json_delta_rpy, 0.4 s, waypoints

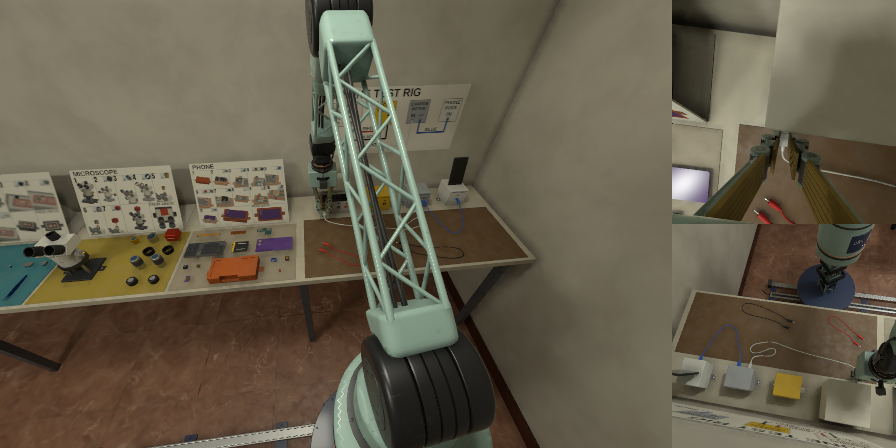R 731 -409 61, 0 1 -100, -61 -80 -1, 16. Base. Camera 40 154 831, 53 -49 -69, -68 -73 0

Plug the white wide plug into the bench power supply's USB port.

{"arm": {"position": {"x": 1.8, "y": -0.5, "z": 0.1}, "rotation": {"roll": -0.2, "pitch": -0.1, "yaw": 0.1}, "grip": 0.05}, "base": {"forward": 0.0, "left": -0.1, "turn_left": 0.0}}
